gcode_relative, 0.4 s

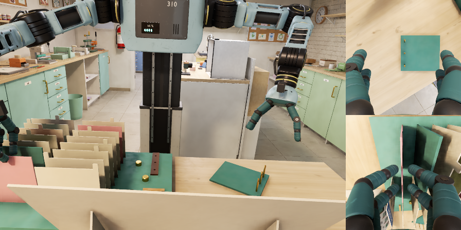R 580 -342 160, -5 17 -98, -100 0 5, 14, tips 19 -15 131, 19 15 131, -19 15 131, -19 -15 131. L 426 347 180, 36 -23 -91, -54 -84 0, 112, tips 18 66 131, 19 -66 131, -19 -66 131, -19 66 131. Base. Camera 1062 40 441, -94 2 -33, 0 100 4

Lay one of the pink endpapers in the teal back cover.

T1 G91 G1 X-0.6 Y-0.3 Z-3.5 A0.0 B0.0 C0.0 S14.2
